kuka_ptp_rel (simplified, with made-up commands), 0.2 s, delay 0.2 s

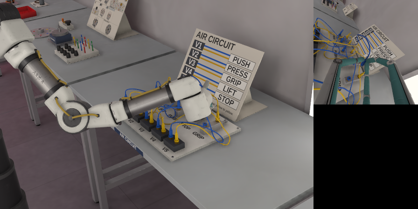R joints -11 41 63 75 97 -81 12, 404 -735 186, 91 27 -31, 33 -94 13, 4, tips 0 -11 198, 4 6 197, -4 7 197. Torso joints 518. Base. Camera -893 -1239 902, 77 42 -48, 44 -90 -7

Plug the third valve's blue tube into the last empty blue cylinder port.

PTP_REL {A1 1.29, A2 -2.61, A3 0.72, A4 -1.75, A5 0.32, A6 1.97, A7 -2.59}
GRIP(12.8)
